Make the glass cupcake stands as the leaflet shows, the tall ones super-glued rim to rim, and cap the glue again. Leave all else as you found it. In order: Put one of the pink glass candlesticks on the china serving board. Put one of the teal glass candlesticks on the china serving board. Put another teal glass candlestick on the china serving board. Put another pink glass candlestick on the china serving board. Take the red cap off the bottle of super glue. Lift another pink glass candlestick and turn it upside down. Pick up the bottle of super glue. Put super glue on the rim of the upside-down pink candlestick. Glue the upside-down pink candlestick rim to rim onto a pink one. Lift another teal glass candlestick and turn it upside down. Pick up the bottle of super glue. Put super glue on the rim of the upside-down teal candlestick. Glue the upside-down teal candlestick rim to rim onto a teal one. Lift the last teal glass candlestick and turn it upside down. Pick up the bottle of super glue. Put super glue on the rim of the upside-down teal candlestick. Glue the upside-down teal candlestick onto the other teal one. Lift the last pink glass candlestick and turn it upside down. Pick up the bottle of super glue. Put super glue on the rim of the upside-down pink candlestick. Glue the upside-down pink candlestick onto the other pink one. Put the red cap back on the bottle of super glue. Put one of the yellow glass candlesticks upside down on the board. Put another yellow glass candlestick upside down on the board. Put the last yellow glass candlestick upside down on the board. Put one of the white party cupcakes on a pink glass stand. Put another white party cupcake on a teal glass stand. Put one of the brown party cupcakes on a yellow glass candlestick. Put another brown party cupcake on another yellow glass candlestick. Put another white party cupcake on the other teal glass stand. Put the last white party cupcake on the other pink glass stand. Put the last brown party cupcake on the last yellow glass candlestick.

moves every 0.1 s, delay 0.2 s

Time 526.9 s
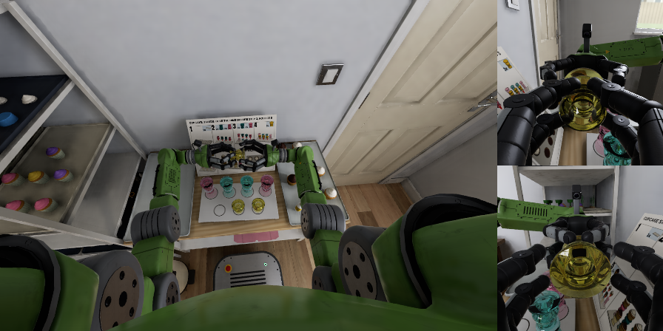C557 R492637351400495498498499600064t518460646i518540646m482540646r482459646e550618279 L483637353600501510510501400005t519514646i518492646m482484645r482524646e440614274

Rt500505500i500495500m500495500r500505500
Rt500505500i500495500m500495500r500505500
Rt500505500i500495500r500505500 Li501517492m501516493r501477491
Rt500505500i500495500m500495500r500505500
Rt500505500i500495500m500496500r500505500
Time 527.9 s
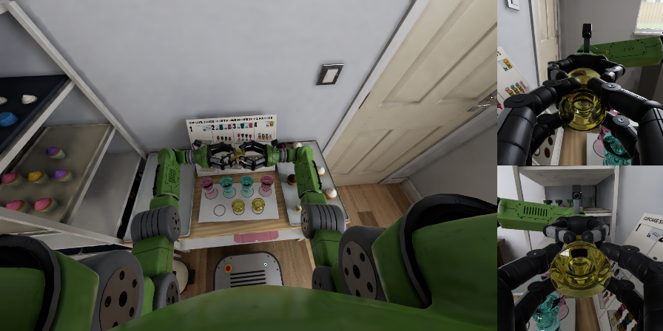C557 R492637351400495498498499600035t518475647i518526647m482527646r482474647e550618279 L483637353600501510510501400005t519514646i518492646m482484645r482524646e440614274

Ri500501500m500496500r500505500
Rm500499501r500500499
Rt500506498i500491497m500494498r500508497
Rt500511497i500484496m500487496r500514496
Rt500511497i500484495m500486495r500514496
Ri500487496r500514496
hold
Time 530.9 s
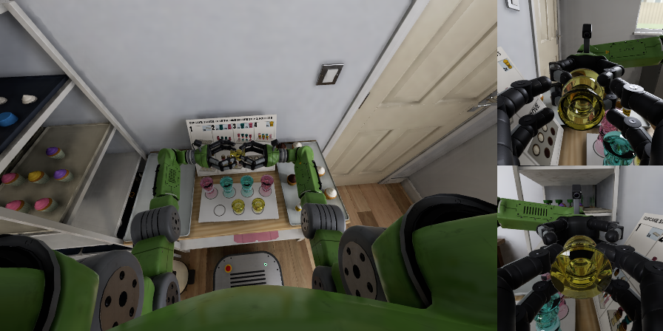C557 R492637351400495498498499600029t518477646i518522646m482522646r482478646e550618279 L483637353600501510510501400057t518536647i518464647m482464647r482537647e439614274

R507500499 L493499498
R509500500 L491499498
R510499500 L490500497
R508499498502498498500 L489500497
R505499496504496497500 L489499497
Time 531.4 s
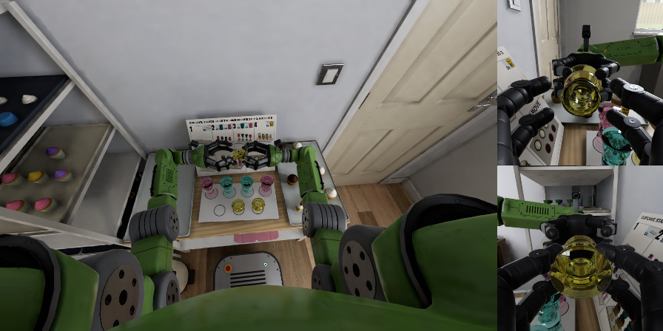C557 R496638351400495498498499600029t518477646i518522646m482522646r482478646e551618280 L479637352600501510510501400057t518536647i518464647m482464647r482537647e438614274

R500499493506494495500 L488498498
R495499490508492492500 L487499498501500502500e495502501
R491498487511490490500 L483498498501499505500
R489498485513489490500 L478497497500499509500
R488498484513488490500 L473496496500499512500
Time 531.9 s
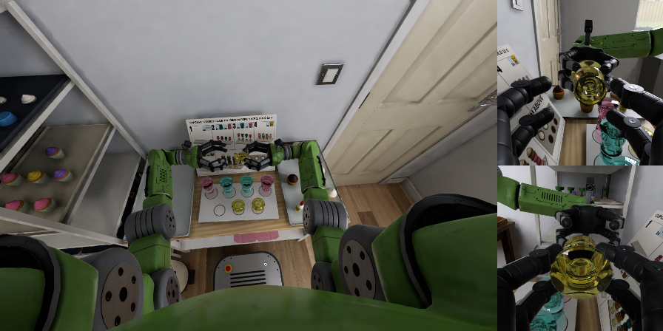C557 R498638347402510485484486598029t518477646i518522646m482522646r482478646e553616281 L474636352599506510510502401057t518536647i518464647m482464647r482537647e438614275

R489499484512488489500 L470497495500499515500
R489499485512489489500i500488497r500515495 L468497495500499517500
R489499485512489489500 L468497495500498518500
R489499485512488489500 L468497495500498518500
R489499485512488489500 L467497495500499518500
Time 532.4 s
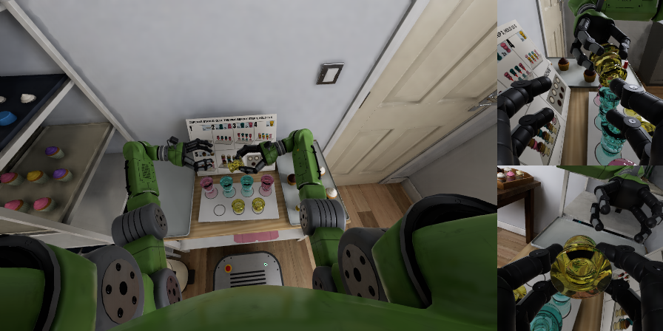C557 R493638339409531472462472588029t518477646i518522646m482522646r482478646e550613281 L459636351594531513512504401057t518536647i518464647m482464647r482536647e434608273

R489499484513489490500 L467496495501499518500
R489499484513489490500 L468496494501498518500
R489499485512488489500 L469496494500498518500
R489498485512488489500 L470497495500499518500
R489500486512489490500 L471497496500499518500
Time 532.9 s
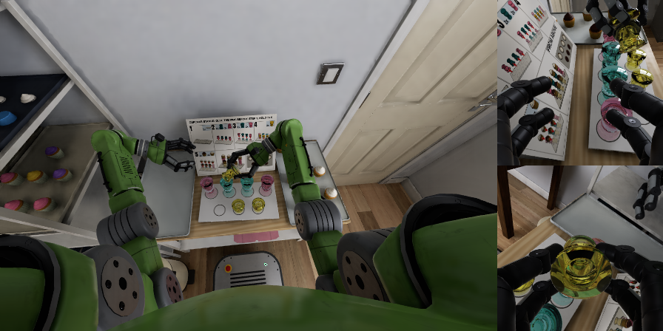C557 R487639331425556464439463570029t518477646i518522646m482522646r482478646e546610279 L441635348579559516513509401057t518536647i518464647m482464647r482536647e431603272

R489501486512489490500 L474498495500498517500
R489503485512489489500 L475499494500498516500
R489505485512489489500 L476500494500499515500
R489507485512488489500 L475500495500499515500
R488507486513488490500 L476500496500499514500
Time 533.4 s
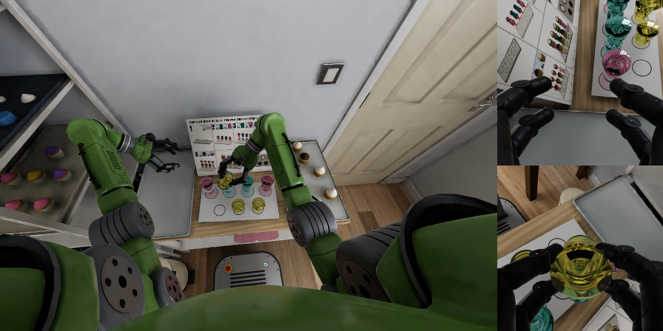C557 R482642324446577465419464547029t518477646i518522646m482522646r482478646e541610275 L426636346558579518512513402057t518536647i518464647m482464647r482536647e430601271

R489508486513489490500 L476501496500498514500
R489508487512489490500 L476501496501498515500
R490509486512489489500 L476502496501499515500
R491508485512489489500 L476501496500499515500
R491509485512489489500 L476501496500498515500
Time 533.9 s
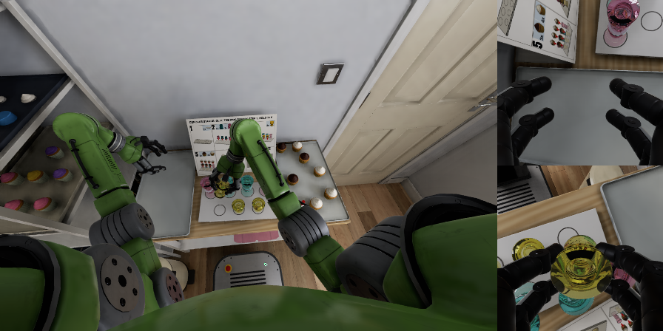C557 R476648318472593478405476519029t518477646i518522646m482522646r482478646e535612271 L410638345533592520511517402057t518536647i518464647m482464647r482536647e430603271

R490509486512489490500e491501491 L476501496500498515500e501505500
R490508487512489490500 L475502496500499514500
R490509487512489490500e491501491 L476501496500499514500e499503501
R491512490510491492500 L478502496500498513500
R494515492507493494500 L482500496501498512500
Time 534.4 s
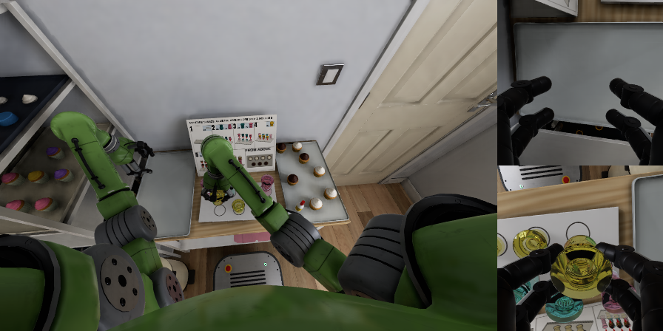C557 R469653311492599493400491497029t518477646i518522646m482522646r482479646e528614266 L394640342511597520509519402057t518536647i518464647m482464647r482536647e428606270

R497519496504496497500 L489500496501499509500
R499522499502498499500 L494500497500500505500
R500525501
R500525502t500509497i500486496m500488497r500516494 L500499499500500501500
R500523502i500487496m500489497r500515494
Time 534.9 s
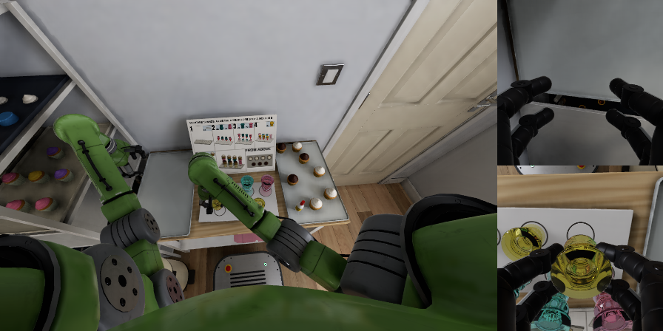C557 R467665310498600500401498489029t519477646i518522646m482522646r482479646e527620265 L387640341498598521508521403057t518536647i518464647m482464647r482536647e428609269

R501520501t500510497i500485496m500487497r500517494
R501517500t499511496i501483494m501485495r500518493
R501514499t499507498i501488497m501490498r501513496
R501511499
R502509500
